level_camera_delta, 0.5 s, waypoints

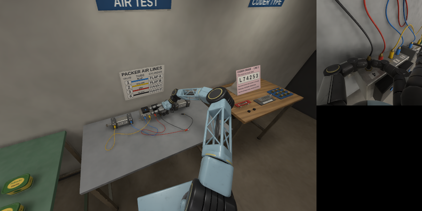R 17 871 871, -58 81 -13, -75 -59 -31, 6, tips 0 -16 157, 30 126 156, 0 13 160, -30 125 156. Base. Camera 915, 0 65 76, 100 0 0

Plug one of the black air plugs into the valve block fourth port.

R498499505500500500494t500512492i500500500m500478487r500500500 B500500500
